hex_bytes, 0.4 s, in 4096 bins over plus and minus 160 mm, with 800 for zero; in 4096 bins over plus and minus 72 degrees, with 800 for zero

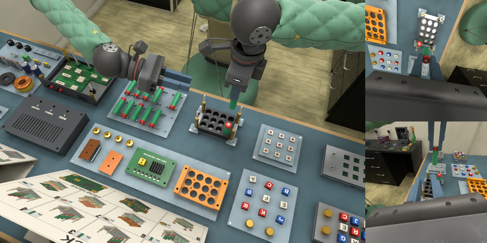R 2 547 450, 96 23 -18, -13 -20 -97, 23. L 124 515 394, 0 100 0, 37 0 93, 17. Base. Camera 698, -1 86 52, 100 1 0

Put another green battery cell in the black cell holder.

77C7586BA8EE70B708CAF7DD7F78E8800800800FFF800800800
